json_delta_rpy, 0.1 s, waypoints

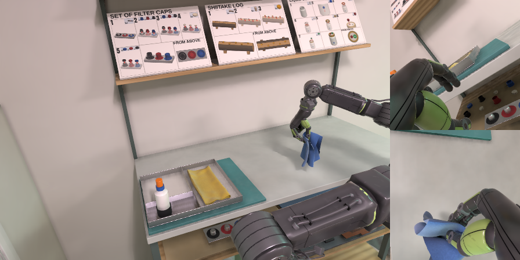R 540 -5 174, -30 -34 -89, 60 66 -45, 0, tips 15 42 123, 23 55 125, 6 55 124, -10 43 56, -22 42 51. L 311 381 2, 70 5 -71, -71 -5 -70, 52, tips 15 -13 124, 23 -80 125, 6 -81 125, -10 -40 66, -21 -39 60. Base. Camera -248 731 699, 88 -26 -41, -32 -94 -9

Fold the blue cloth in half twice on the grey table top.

{"right": {"position": {"x": -36.9, "y": 2.0, "z": -1.2}, "rotation": {"roll": 4.2, "pitch": -2.8, "yaw": -2.4}, "thumb": {"thumb_x": 2.2, "thumb_y": 14.8, "thumb_z": -6.1}, "index": {"index_x": -1.6, "index_y": -9.1, "index_z": -3.5}, "middle": {"middle_x": -0.3, "middle_y": -6.0, "middle_z": -2.9}, "ring": {"ring_x": -0.2, "ring_y": 0.3, "ring_z": -0.2}, "little": {"little_x": 0.4, "little_y": 0.0, "little_z": 0.0}}, "left": {"position": {"x": -0.2, "y": 0.1, "z": -0.9}, "rotation": {"roll": -0.3, "pitch": -0.1, "yaw": 0.0}, "grip": 0.55, "thumb": {"thumb_x": 0.1, "thumb_y": 0.5, "thumb_z": 0.0}, "index": {"index_x": 0.0, "index_y": -0.6, "index_z": 0.0}, "middle": {"middle_x": 0.0, "middle_y": -0.1, "middle_z": 0.0}, "ring": {"ring_x": 0.0, "ring_y": 0.0, "ring_z": 0.1}, "little": {"little_x": -0.6, "little_y": 0.6, "little_z": -0.3}}, "base": {"forward": -0.1, "left": 0.0, "turn_left": 0.0}}
